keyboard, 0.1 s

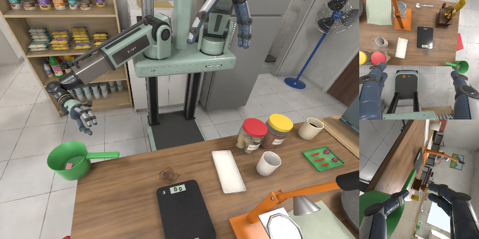R -326 537 478, 73 26 -63, 38 -92 6, 38, tips 0 -30 145, 12 26 146, -12 26 146. L 110 157 451, -4 97 -23, -96 -10 -27, 126, tips 0 75 145, 12 -74 147, -12 -74 147. Camera 691, 5 70 71, 100 -7 0

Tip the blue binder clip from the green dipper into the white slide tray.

R> d3 f11 s6 e4 l4 z7
